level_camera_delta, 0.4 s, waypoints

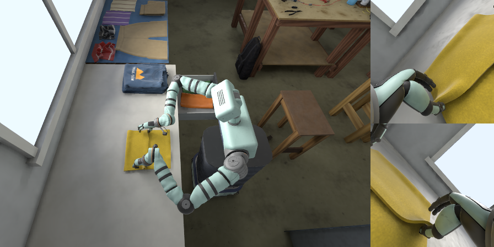R -210 1102 618, -44 90 -4, -89 -44 -7, 37, tips 13 15 105, 18 64 106, 3 64 106. L -193 1103 381, 7 100 1, 100 -7 7, 37, tips 13 -15 104, 17 -64 106, 3 -64 105. Base. Camera 1932, 5 85 53, 100 -6 0

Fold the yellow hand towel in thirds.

R508500502500500500499t500500500i500500500m500500500 L502496500500499501499t500500500i500500499m500500500 B500500500
